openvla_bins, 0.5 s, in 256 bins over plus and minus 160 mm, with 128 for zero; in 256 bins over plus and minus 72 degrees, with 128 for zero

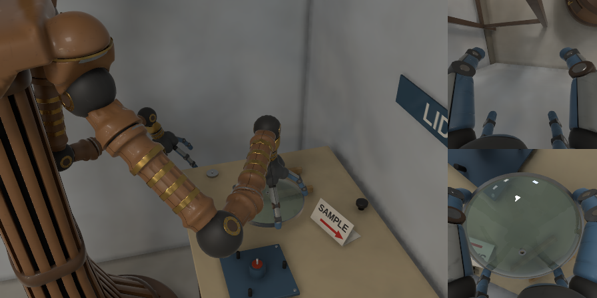R 146 169 1509, 6 81 58, -17 -56 81, 195, tips 0 -127 166, 127 0 167, 0 125 168, -126 0 168. L -212 68 2055, 38 71 59, -49 70 -52, 195, tips 0 110 179, 110 0 179, 0 -110 179, -110 0 179. Base. Camera 1911, -5 -82 -57

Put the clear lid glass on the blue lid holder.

109 178 57 128 132 131 255 128 128 128 128 128 128 128 128 128 128 128 128 128 128 128 128 128 128 255 128 128 128 128 128 128 128 128 128 128 128 128 128 128 128
